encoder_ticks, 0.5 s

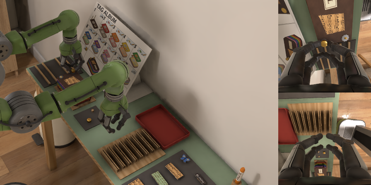R joints 1 -27 85 44 135 128 -50, 476 -204 161, 0 0 -100, -100 -7 0, 7, tips 19 -12 146, 18 12 147, -18 12 147, -18 -12 147. L joints 6 -4 49 52 41 -120 25, 519 243 77, 0 0 -100, -99 16 0, 12, tips 19 12 146, 18 -16 146, -18 -6 146, -18 4 146. Torso joints 789. Base. Camera -12 -1001 1239, 43 58 -70, 84 -53 8
2060,1746,3017,2545,3579,3501,1473,7,19,-12,146,18,12,147,-18,12,147,-18,-12,147,2116,2003,2602,2642,2511,688,2337,12,19,12,146,18,-16,146,-18,-6,146,-18,4,146,789,0,0,2048

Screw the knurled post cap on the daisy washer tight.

2060,1745,3017,2546,3579,3501,1473,7,19,-12,146,18,11,147,-18,12,147,-18,-12,147,2095,2066,2517,2676,2518,674,1643,0,19,0,141,18,2,138,-18,12,137,-18,-15,135,789,0,0,2048
